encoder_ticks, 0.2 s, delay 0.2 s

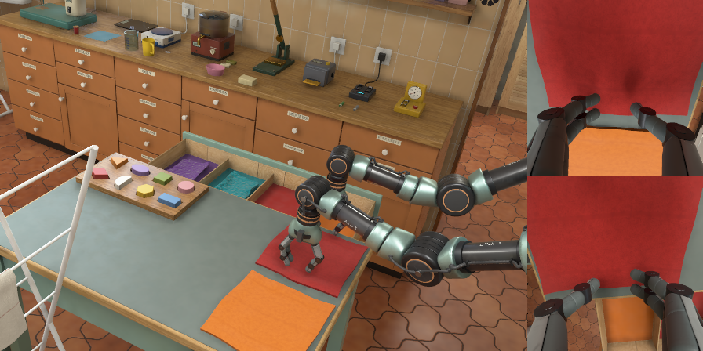R joints 46 -17 53 -12 -99 10, 633 -86 867, 3 0 -100, 100 0 3, 42, tips 0 -30 145, 12 29 147, -12 29 146. L joints 45 -14 56 -10 -100 8, 633 109 865, 3 0 -100, -100 0 -3, 41, tips 0 30 146, 12 -29 147, -12 -29 147. Torso joints 716. Base. Camera 271 1182 1811, 36 -78 -52, -88 -47 9
2574,1860,2654,1912,924,2159,42,0,-30,145,12,29,147,-12,29,146,2562,1886,2680,1929,914,2141,41,0,30,146,12,-29,147,-12,-29,147,716,0,0,2048

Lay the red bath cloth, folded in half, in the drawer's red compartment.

2546,1855,2661,1904,944,2160,42,0,-30,145,12,29,147,-12,29,146,2538,1889,2684,1928,934,2137,42,0,30,146,12,-29,147,-12,-29,147,716,0,0,2048
